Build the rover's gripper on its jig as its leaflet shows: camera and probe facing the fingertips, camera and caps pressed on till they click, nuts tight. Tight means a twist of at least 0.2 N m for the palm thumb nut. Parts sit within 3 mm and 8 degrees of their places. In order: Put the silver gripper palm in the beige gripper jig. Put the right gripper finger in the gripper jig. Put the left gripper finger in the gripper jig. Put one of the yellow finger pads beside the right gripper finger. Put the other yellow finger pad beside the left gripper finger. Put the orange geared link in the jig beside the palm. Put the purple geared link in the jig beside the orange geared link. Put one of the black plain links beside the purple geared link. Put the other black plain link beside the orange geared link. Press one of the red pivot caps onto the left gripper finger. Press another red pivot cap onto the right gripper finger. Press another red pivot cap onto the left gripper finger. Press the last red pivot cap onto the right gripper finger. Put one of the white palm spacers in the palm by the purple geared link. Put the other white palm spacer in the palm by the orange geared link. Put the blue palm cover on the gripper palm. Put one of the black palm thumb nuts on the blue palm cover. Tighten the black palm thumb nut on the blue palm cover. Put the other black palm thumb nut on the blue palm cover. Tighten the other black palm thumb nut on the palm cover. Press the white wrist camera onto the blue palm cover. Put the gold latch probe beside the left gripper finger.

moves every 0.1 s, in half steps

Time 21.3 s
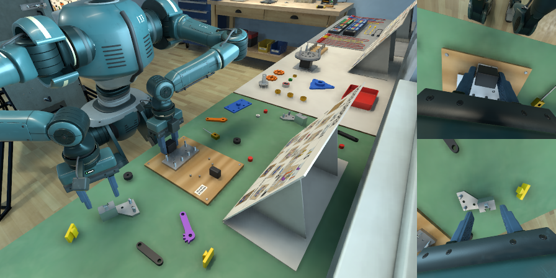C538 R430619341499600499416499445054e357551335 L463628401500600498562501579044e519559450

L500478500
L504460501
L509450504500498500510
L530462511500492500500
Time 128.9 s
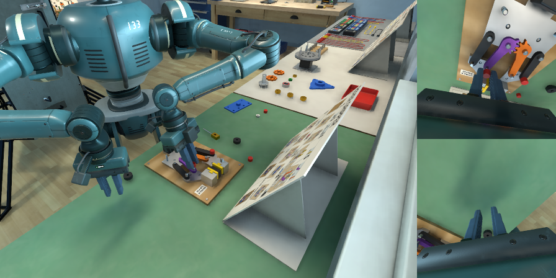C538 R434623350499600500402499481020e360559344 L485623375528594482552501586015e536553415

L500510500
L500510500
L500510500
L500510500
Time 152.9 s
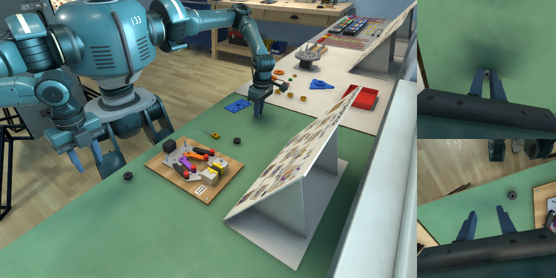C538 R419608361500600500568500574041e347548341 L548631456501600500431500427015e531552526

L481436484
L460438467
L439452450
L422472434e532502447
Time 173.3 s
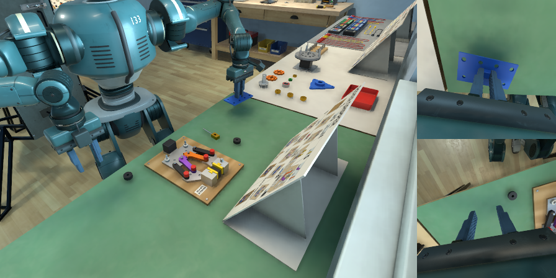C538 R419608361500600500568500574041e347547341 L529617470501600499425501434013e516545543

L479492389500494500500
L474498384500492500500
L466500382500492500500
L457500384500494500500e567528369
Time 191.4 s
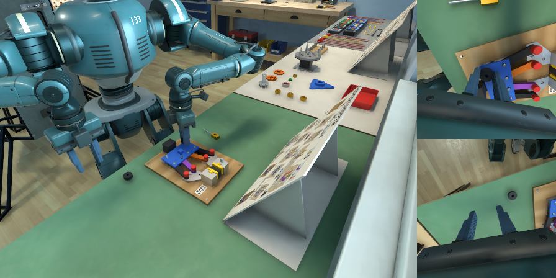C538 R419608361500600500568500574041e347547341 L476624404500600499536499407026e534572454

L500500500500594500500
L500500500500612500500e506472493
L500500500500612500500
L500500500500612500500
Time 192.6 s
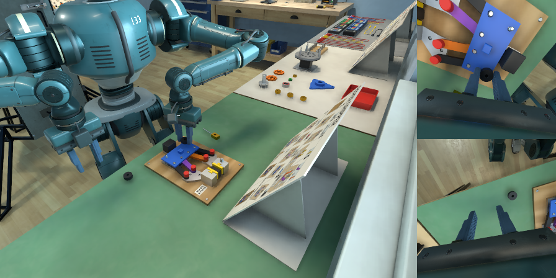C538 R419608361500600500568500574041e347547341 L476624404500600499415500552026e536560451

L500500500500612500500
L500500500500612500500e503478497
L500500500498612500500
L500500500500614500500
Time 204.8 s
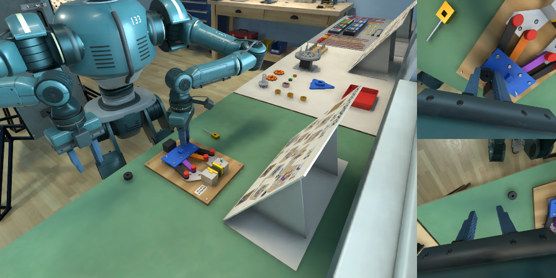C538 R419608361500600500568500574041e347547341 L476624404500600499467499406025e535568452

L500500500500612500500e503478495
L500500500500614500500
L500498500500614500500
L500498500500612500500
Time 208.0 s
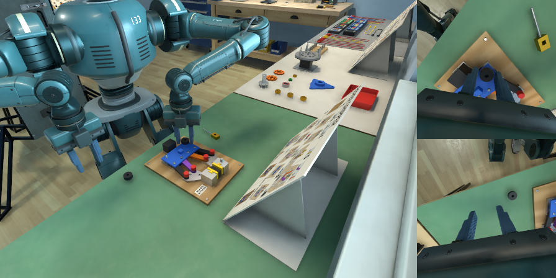C538 R419608361500600500568500574041e347547341 L476624404500600499600500503033e535550448

L500500500500388500500
L500500500500388500500
L500500500500386500500e503510505
L500500500500386500500
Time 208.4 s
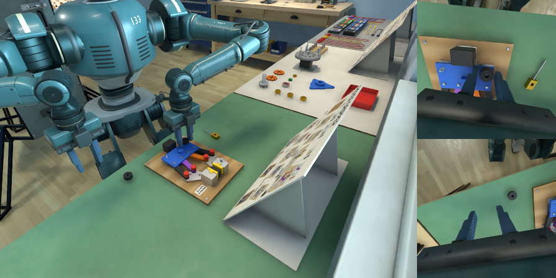C538 R419608361500600500568500574041e347548341 L476624404500600499565501576033e536553449

L500500500500388500500
L500500500500388500500
L500500500500388500500
L500500500500388500500e501512504
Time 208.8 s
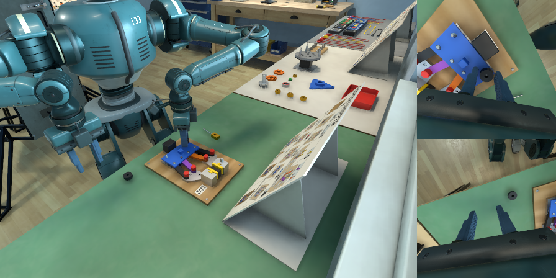C538 R419608361500600500568500574041e347548341 L476624404500600499488501599033e536557449

L500500500500388500500
L500500500500388500500
L500500500500388500500
L500500500500388500500
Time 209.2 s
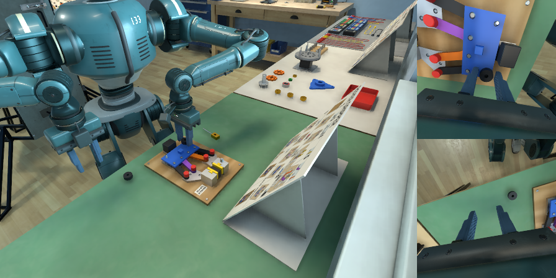C538 R419608361500600500568500574041e347547341 L476624404500600499419500558033e536560450

L500500500500388500500e499514504
L500500500500388500500
L500500500500388500500
L500500500500388500500
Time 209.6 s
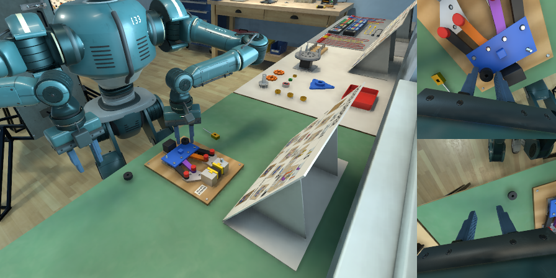C538 R419608361500600500568500574041e347547341 L476624404500600499402499479033e536564452

L500500500500388500500e498512502
L500500500500388500500
L500500500500388500500
L500500500500388500500
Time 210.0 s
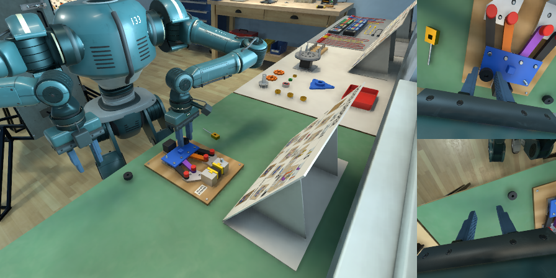C538 R419608361500600500568500574041e347548341 L476624404500600499449499414033e535567453

L500502500502388500500
L500502500502388500500
L500500500500396500479
L498500500500434500500e498506500
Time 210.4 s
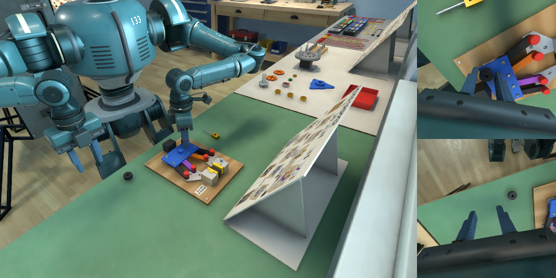C538 R419608361500600500568500574041e347548341 L476624404500600499527499404033e534572454

L498500500
L500500500500496500500
hold
hold
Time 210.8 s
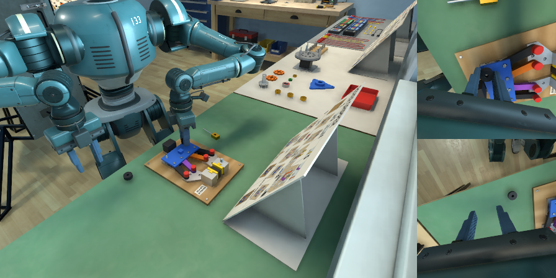C538 R419608361500600500568500574041e347548341 L476624404500600499538499407026e535572454

L500500500500548500500
L500500500500598498500
L500500500500616498500
L500500500500616500500
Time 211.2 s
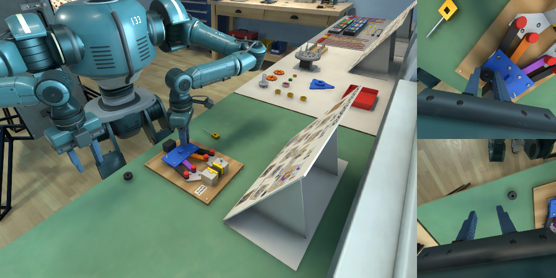C538 R419608361500600500568500574041e347548341 L476624404500600499473499404025e535569453

L500500500500616500500e502474492
L500500500500616500500
L500500500500616500500
L500500500500618500500
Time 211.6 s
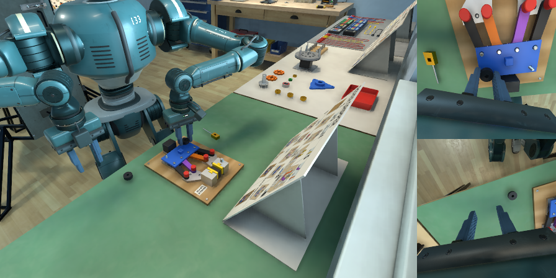C538 R419608361500600500568500574041e347547341 L476624404500600499409500458025e536565452

L500500500500618500500
L500500500500616500500
L500500500500616500500e501478494
L500500500500616500500
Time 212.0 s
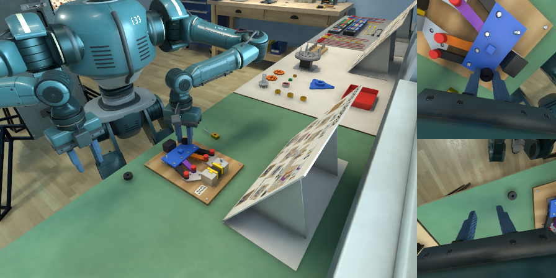C538 R419608361500600500568500574041e347547341 L476624404500600499409500542025e536561451

L500500500500616500500
L500500500500618500500
L500500500500618500500
L500500500500616500500e499478494
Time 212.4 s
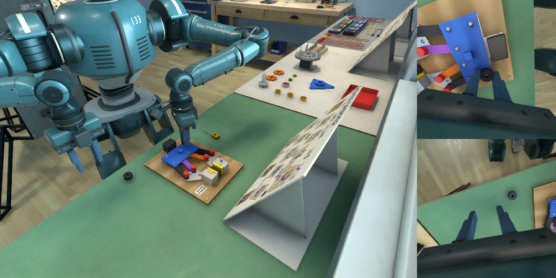C538 R419608361500600500568500574041e347547341 L476624404500600499472501596025e536558450

L498500500500618500500
L500500500500480500500
L500500500500432500500
hold
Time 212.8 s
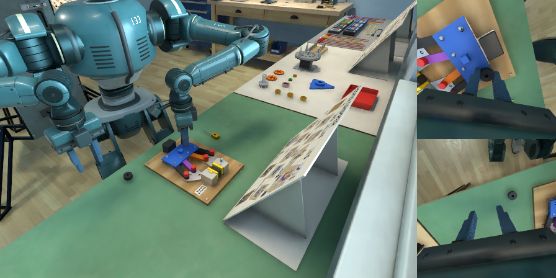C538 R419608361500600500568500574041e347548341 L476625405500600499475501597025e536556449

hold
hold
L502500498500510500500
L503500497500524500500
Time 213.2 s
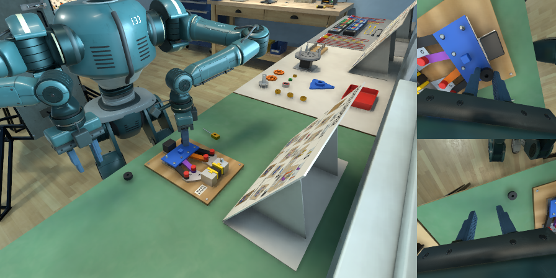C538 R419608361500600500568500574041e347548341 L477624404500600499479501598025e536556450

L500500498500532500500
L500500498500534500500
L500500498500534500500
L500498498498532500500
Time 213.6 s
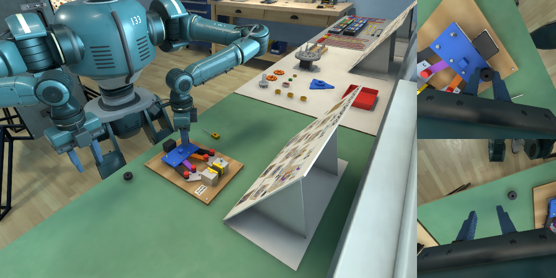C538 R419608361500600500568500574041e347548341 L477625404500600500501500600025e536556449

L500498498498522500500
L500498498500512500500
hold
hold
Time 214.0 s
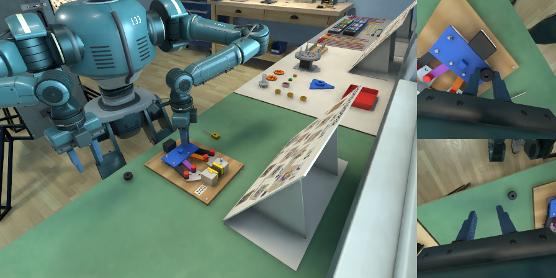C538 R419608361500600500568500574041e347548341 L477624404500600499507501600025e536556449

L498498498498506500515
L498498498498506500508
hold
hold
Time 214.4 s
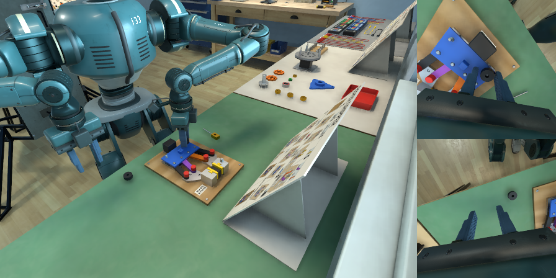C538 R419608361500600500568500574041e347548341 L476624404500600498510501599033e536555449

hold
hold
R503500503500498500500 L500490500
R510502510500494500500 L502478500
R528510522500486500500 L508454502500492500500
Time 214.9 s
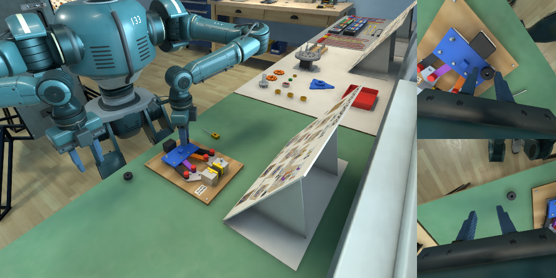C538 R420608362500600500566500575041e348548341 L476622404500600498510502599033e536554450

R543520536500480500500 L518432504500480500511
R554538544500474500500 L540424506500458500500
R556552545500474500500 L559430511500436500500
R545558536500478500500 L577450514502418500500
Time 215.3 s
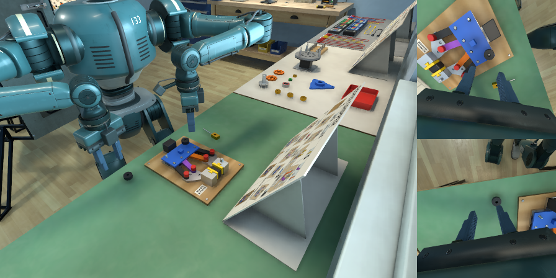C538 R430616370499600500552500585041e364551336 L484607405501600498481502598044e540547458

R531554525500486500500 L587474515502408500500
R514538513500492500500 L591490515500402500500e515492573
R505520503 L591498515500400500500e512494570
L591500515500400500500e507498563
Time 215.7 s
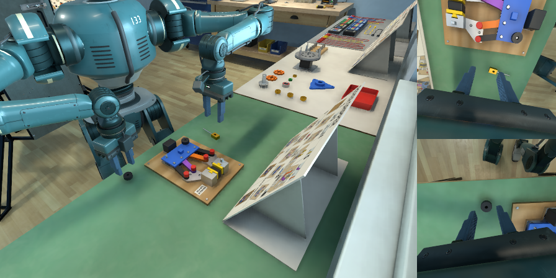C538 R435624374499600500546501589041e371556336 L504603409500600499421501561044e543545473

L593500516500402498500
L593500516500402498500
L591500515500402500500
L591500515500402500500
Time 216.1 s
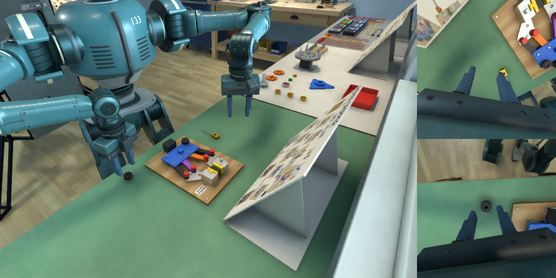C538 R435625374499600500546500589041e371556336 L524603412501600499400501492044e544546485

L592500518500400500500
L592500518500400500500e498498528
L591500515500402498500e498494520
L591500515500402498500
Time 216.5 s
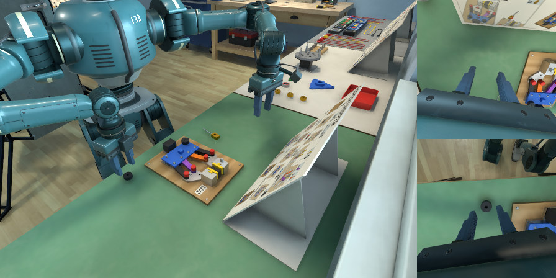C538 R435624374499600500546500589041e371556336 L543603415500600500432500427044e544546491

L591500515500400500500
L593498516500400500500
L593500516500402498500
L591500513500402498500
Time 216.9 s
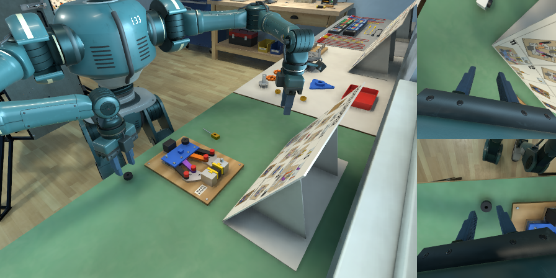C538 R435624374499600500546500589041e371556336 L563603419500600500499500400044e543547492

L591502513500402498500
L591508515500402500500e501498478
L591516515500402500500e503502466
L585536514500408498500e502512462
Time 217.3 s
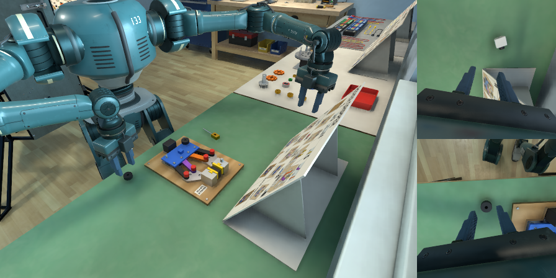C538 R434624374499600500546500589041e371556336 L583605422500600500567500425044e544547486

L573556512500420498500e501520459
L556566508500442498500
R500500500 L534562505500464498500
L514546501500484498500
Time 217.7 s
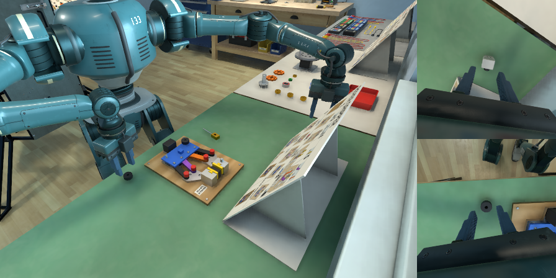C538 R435625374499600500546500589041e371556336 L595618424500600500593500463044e544552478

L504526499
hold
hold
L500500500
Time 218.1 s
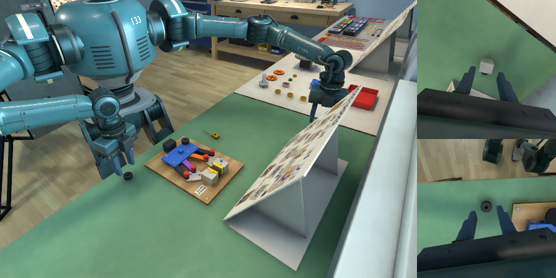C538 R434625374499600500546500589041e371556336 L596621424500600500593500464044e544554477

hold
R500502500
R500506500
R500514500
R500528500e502510500
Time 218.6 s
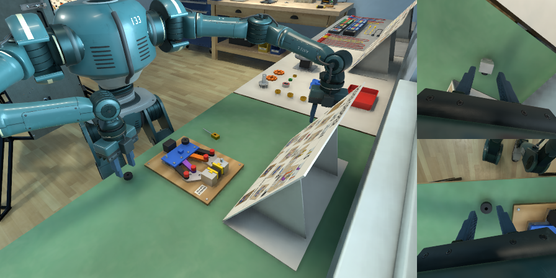C538 R434627374499600500546500589041e371557336 L596621424500600500593500464044e544554477

R500538498e504512501
R500532500
R500520500
hold
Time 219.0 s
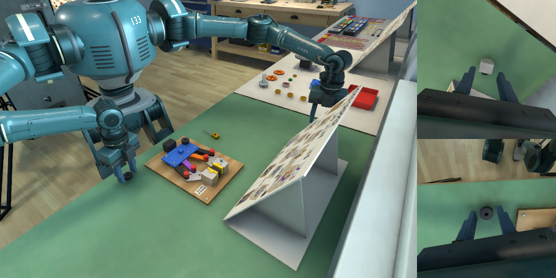C538 R434633374499600500546501589041e372559336 L596621424500600500593500464044e544554477

R500504500
R500502500500500498472
hold
hold
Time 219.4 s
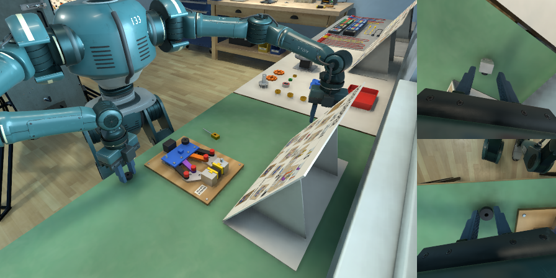C538 R434633374500600500546500589027e372560336 L596621424500600500593500464044e544554477

hold
hold
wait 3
R500490500
R502478500
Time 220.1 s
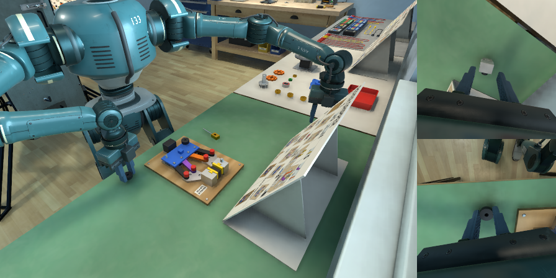C538 R434632374500600500546500589026e372559336 L596621424500600500593500464044e544554477

R507458504500496500500
R519442508500490500500
R541448521500478502500
R563466532500466502500
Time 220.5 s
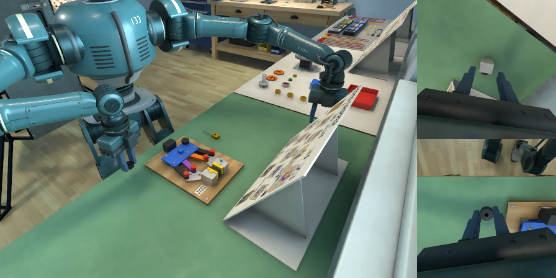C538 R439622376500600500539500592026e377555336 L596621424501600500593500464044e544554477

R583484540500456500500
R593496544502452500500
R583502542500456500500
R566500535500464498500
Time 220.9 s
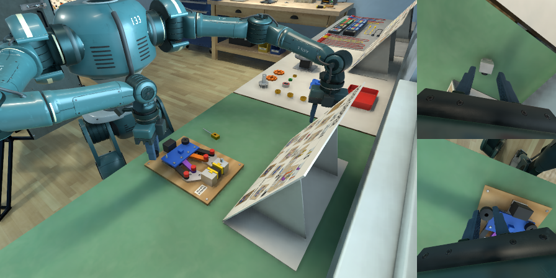C538 R457620385498600500507500600026e399554339 L596621424501600500593500464044e544554477

R542500521500478498500
R522500511500488500500
hold
hold
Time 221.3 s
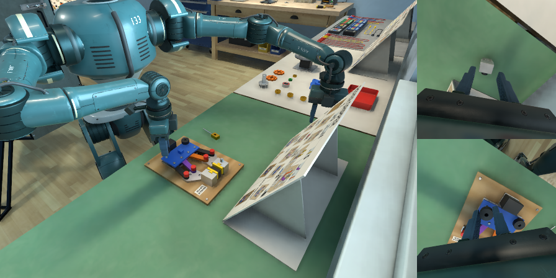C538 R463620388499600500495500600026e405555342 L596621424501600500593500464044e544554477

hold
hold
hold
R500502500500502498500
R498506502500504498500
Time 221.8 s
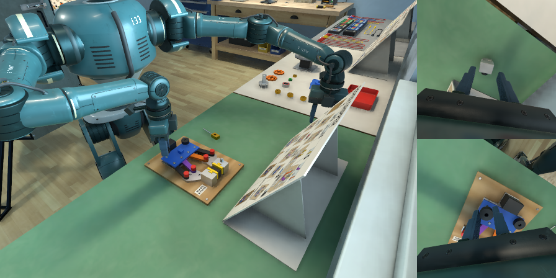C538 R463621388500600500496500600026e405555341 L596621424500600500593500464044e544554477

R498510502500504500500
R500512502
R500510502
R500508500
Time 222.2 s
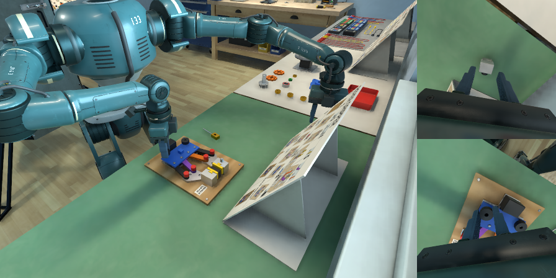C538 R463623388499600500497500600026e405556342 L596621424500600500593500464044e544554477

R500510500
R500510500
R500508500
hold
hold
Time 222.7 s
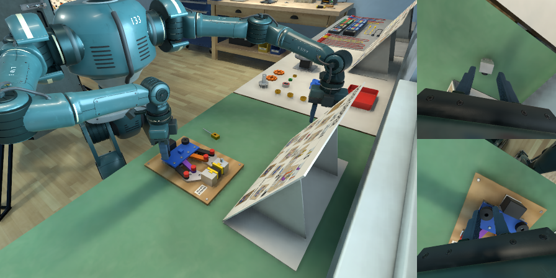C538 R463624388499600500497500600026e405557342 L596621424501600500593500464044e544554477

hold
R500502500500546500500
R500502500500592500500e498504500
R500502500500612500500
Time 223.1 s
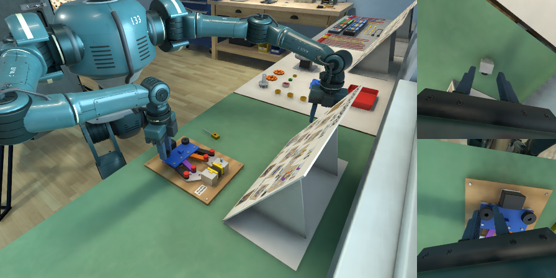C538 R463624388500600500539500592026e405557342 L596621424500600500593500464044e544553477

R500502500500612500500
R500502500500612500500
R500502500500612500500
R500502500500612500500
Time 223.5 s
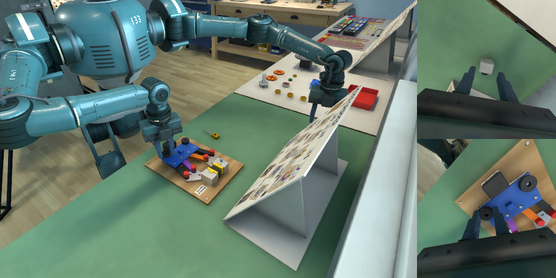C538 R463624388500600500594501534026e404560342 L596621424500600500593500464044e544553477

R500502498500610500500
R500502498500612500500
R500502498500612500500
R500502498500612500500
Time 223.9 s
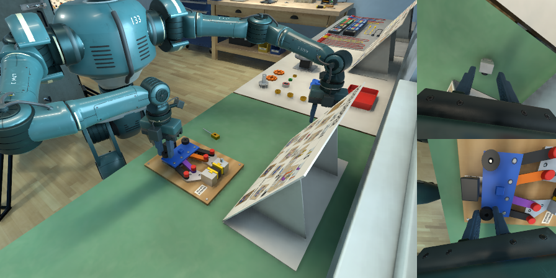C538 R463624388499600500589500454026e404564342 L596621424500600500593500464044e544553477

R500502500500612500500
R500502500500612500500
R500502500500612500500
R500502500500612500500
